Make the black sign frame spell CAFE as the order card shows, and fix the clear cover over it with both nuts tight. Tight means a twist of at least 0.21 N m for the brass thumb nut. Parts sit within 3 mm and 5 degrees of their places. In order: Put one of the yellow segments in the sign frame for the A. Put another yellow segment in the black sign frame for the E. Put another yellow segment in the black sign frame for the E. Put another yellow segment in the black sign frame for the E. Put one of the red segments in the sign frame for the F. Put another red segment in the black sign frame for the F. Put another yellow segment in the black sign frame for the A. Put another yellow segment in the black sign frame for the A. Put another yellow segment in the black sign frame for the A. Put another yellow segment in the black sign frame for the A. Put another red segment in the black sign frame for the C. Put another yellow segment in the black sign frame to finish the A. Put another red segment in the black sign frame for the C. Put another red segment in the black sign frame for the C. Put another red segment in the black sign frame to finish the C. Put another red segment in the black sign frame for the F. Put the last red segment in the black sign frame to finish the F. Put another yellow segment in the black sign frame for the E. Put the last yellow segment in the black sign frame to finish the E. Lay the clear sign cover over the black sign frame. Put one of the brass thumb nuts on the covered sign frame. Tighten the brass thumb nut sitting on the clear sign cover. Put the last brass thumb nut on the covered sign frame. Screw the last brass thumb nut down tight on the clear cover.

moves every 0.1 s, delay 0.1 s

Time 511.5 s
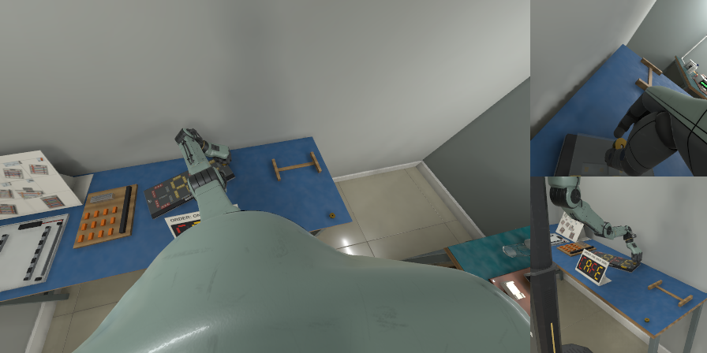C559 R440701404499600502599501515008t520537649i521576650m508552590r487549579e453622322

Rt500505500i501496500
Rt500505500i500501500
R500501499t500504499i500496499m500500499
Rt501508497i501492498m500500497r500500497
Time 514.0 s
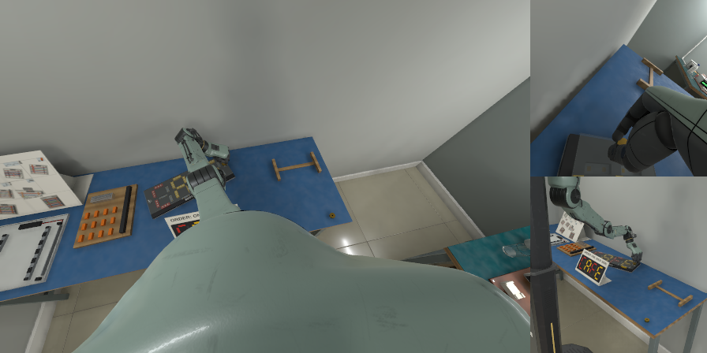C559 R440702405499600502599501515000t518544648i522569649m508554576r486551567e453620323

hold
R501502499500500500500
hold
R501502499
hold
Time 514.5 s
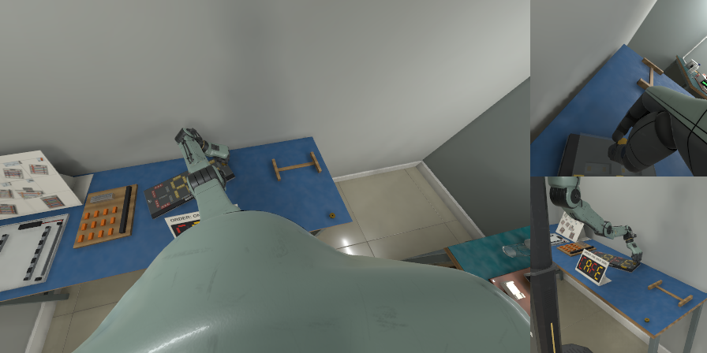C559 R439702405498600502599501516000t518544648i522569649m508554576r486551567e453620323

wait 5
R500500500500500500500t502506498i501495499m500500501r500500501
Rt501494500i499507501m500500502r501498505
Rt500480501i498520501m500499507r501498509
Rt499475501i497524501m500499508r500500508
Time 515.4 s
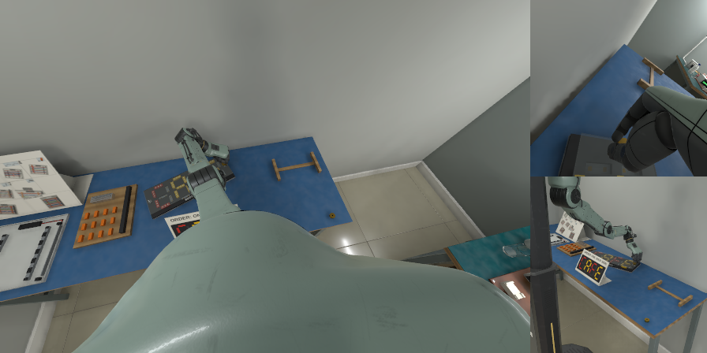C559 R439702405498600502599501515002t520542648i522571649m508554577r486550571e453620323

Rt500479500r500499507
Rm499500507
Rt500497500i500502500
hold
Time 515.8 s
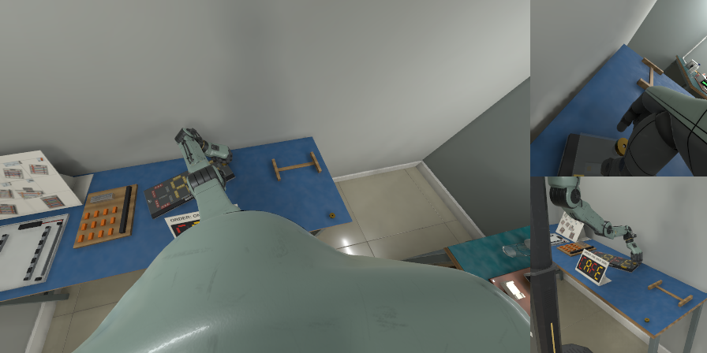C559 R439702405498600502599501515035t520518648i519592650m508553587r487548579e453620323

hold
Rt500501500m500500501
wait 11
R501500499500499500500
R502500498500498500500
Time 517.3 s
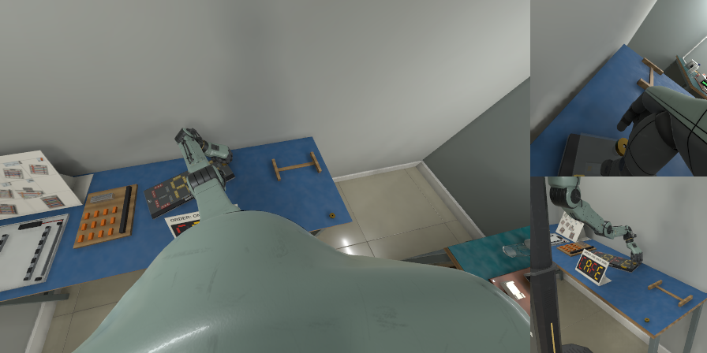C559 R439702405498600502599501515035t520519648i519593650m508553590r487548580e453620323

hold
R501500499
R501500499
hold
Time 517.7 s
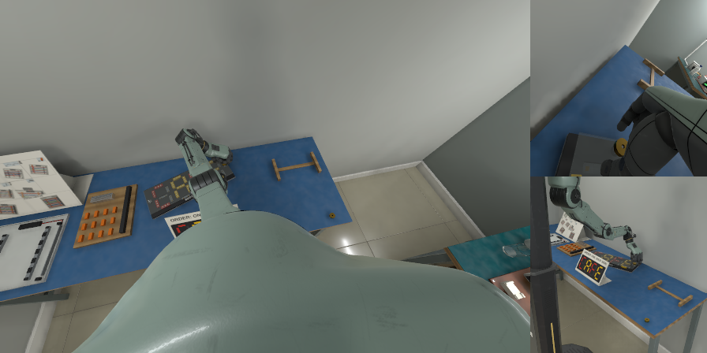C559 R440702404498600502598501517035t520519648i519593650m508553590r487548580e454624321

hold
R500500499
hold
hold
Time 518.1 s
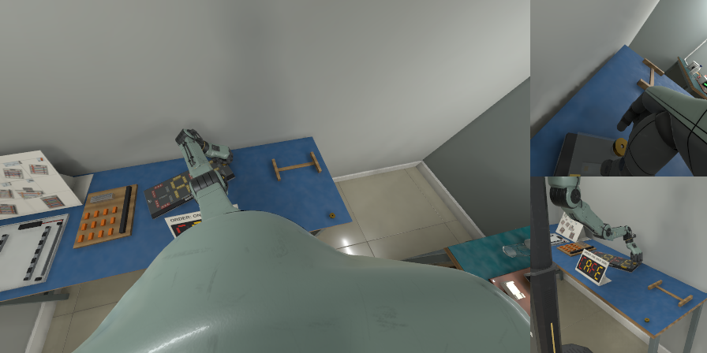C559 R440702404498600502598501517035t520519648i519593650m508553590r487548580e454624321

hold
Rt500503500i500496500
Rt500504500i500495500
Rt500504500i500495500
Rt500504500i500495500
Ri500495500
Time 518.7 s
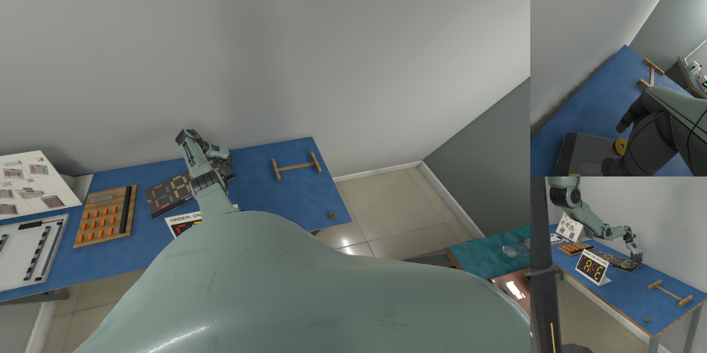C559 R440702404498600502598501517029t520523648i520588650m508553590r487548580e454624321

R501500500t500504500i500495500
Ri500495500
Rt500504500i501494500
Rt500504500i501494500
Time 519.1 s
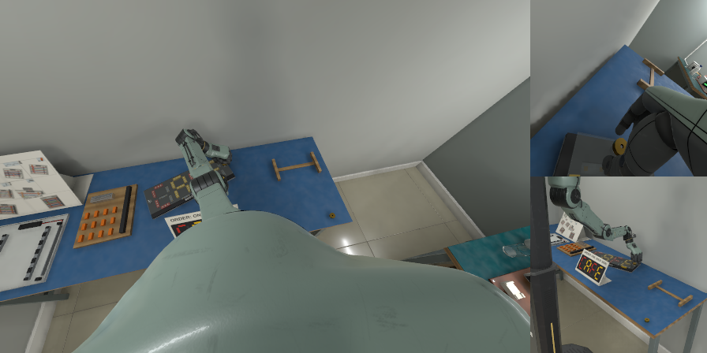C559 R440702404498600502598501517023t520526649i520583650m508553590r487548580e454624320

Rt499504500i500494500
Rt499504500i500495500
Rt499504500i500494500
Rt500505500i501494500
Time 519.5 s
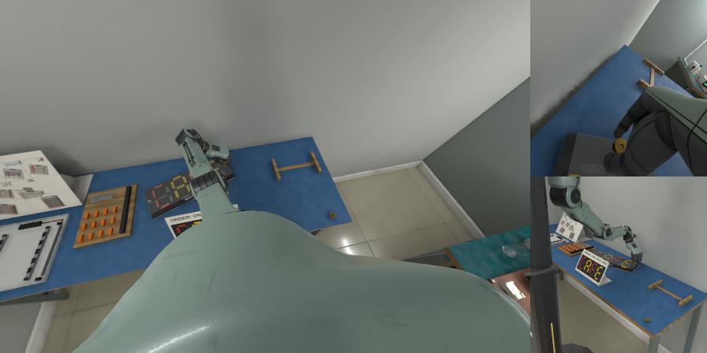C559 R440702404498600502598501517015t519530649i521576650m508553590r487548580e454624320

Rt500505500i500499500
Rt500505500
Rt500505500
Rt500505500
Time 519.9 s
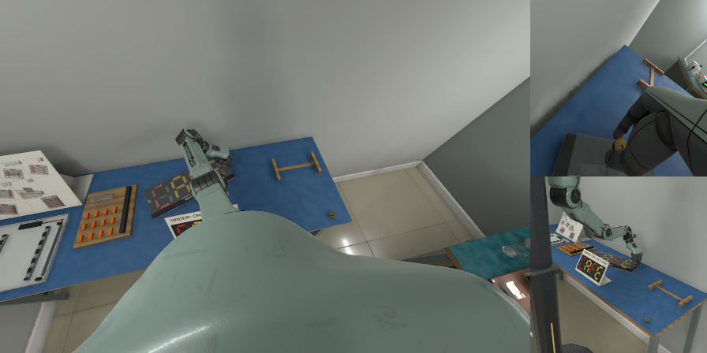C559 R440702404498600502598501517010t519535649i521574651m508553590r487548580e454624321

Rt500506500
Rt500506500
Rt500503499i500495499
R500502500t500507498i501491498m500499498r500500498
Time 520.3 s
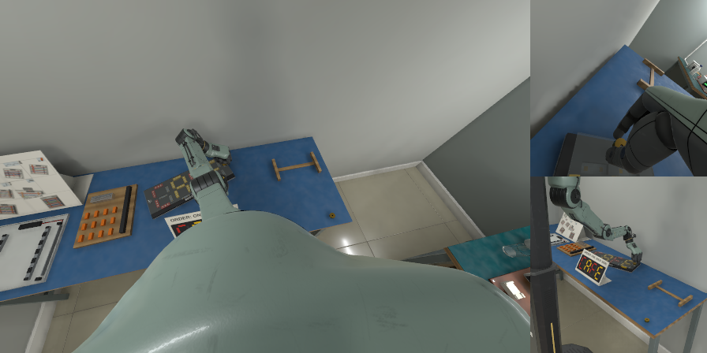C559 R440701404498600502598502517006t519539649i521575651m508553590r487548580e454624321

Rt501511496i502487496m500499496r500500496
Rt501512496i502486496
Rt501512496m500500496r500500496
Rm500500496r500500497
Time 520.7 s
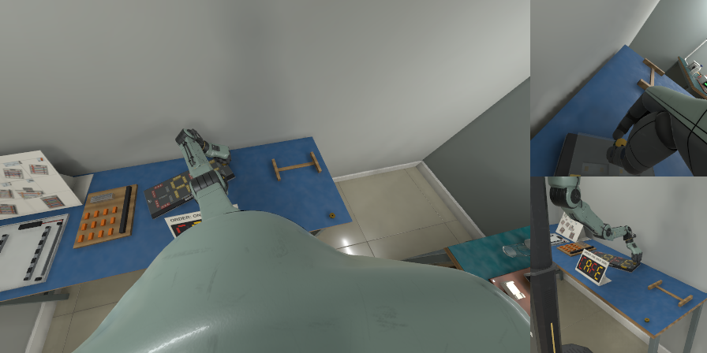C559 R440702404498600502598502517002t519541648i521571650m508552586r487548575e454624321

Rt502511497m500500496r500500497
Rm500500496r500501497
R501502499
Rm500500496r500501497
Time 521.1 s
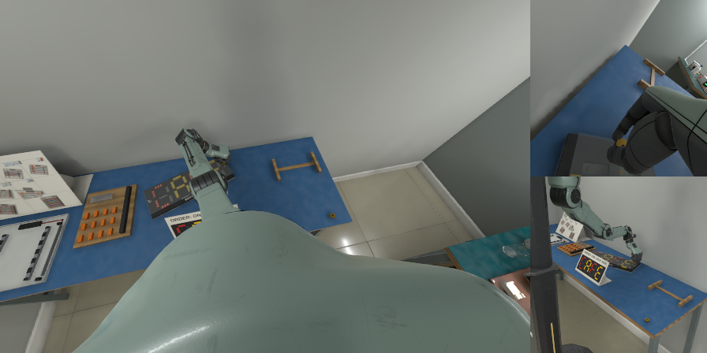C559 R440702404498600502598501517002t519541648i522570650m508552581r487549572e454624321

hold
R500502499m500500497r500501497
Rm500501498
R501502499
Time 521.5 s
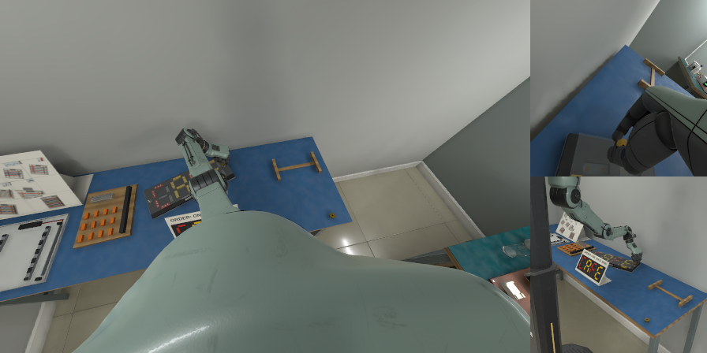C559 R440702404498600502598502517001t518541648i522569650m508553577r487550568e454623321

R501502499m500501499r500501499
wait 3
R501502500
hold
R501502499
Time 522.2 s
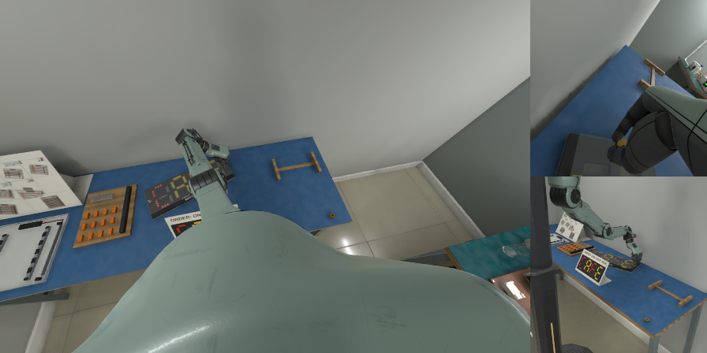C559 R440702405498600502598502517000t518542648i522568649m508554576r487551567e454623322

hold
hold
R500502499
hold
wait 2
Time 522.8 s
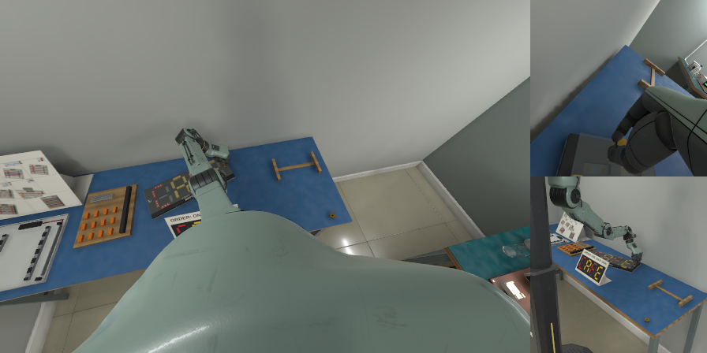C559 R440702405498600502598501517000t519542648i522568649m508554576r487551567e454622322

hold
R501503500500501500500
R501502500500503500500
R501502499500505500500
R501502500499506500500
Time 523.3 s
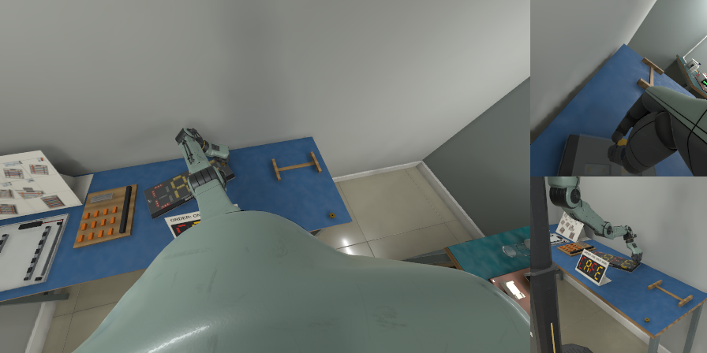C559 R440702405498600503599502513000t519543648i522567649m508554576r487551567e453620323

R500502500499506500500
R499500501500506500500
R500501498500506500500i501494498
R500500500500500500500t499504499
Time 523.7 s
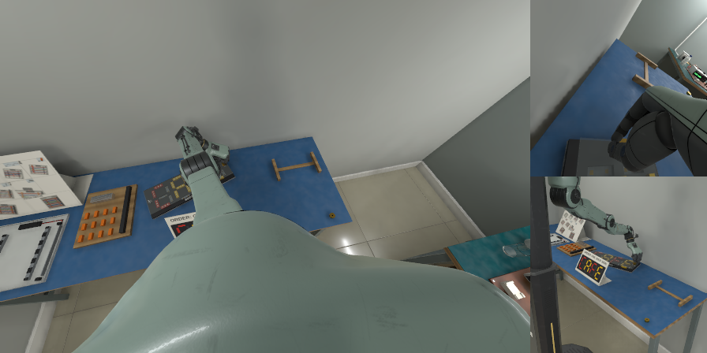C559 R440702405498600503600502505000t521548646i522564648m508554576r487551567e450611329

hold
hold
Rt500505499
hold
Ri501495499
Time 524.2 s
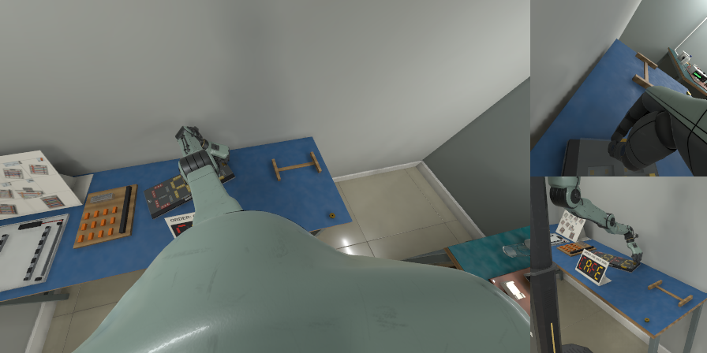C559 R440702405498600503600502506000t521549647i523564648m508554576r487551567e450609329

Rt499501499i500498499m500500501r500500501
Rt499488501i499511501m500501504r500498506
Rt498475502i497524502m500500507
Rt499473502i497527502m500499507r500497509
Rt499477501m500499505r500499507
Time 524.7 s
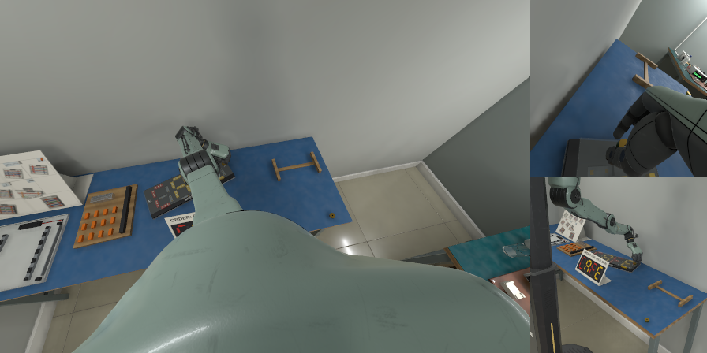C559 R440702405498600503600502506022t520529649i520586650m508554583r487549574e450609329

Rt500484500r500500506
Rt500490499m500499505
Rt500494499r500500501
Rt500499500
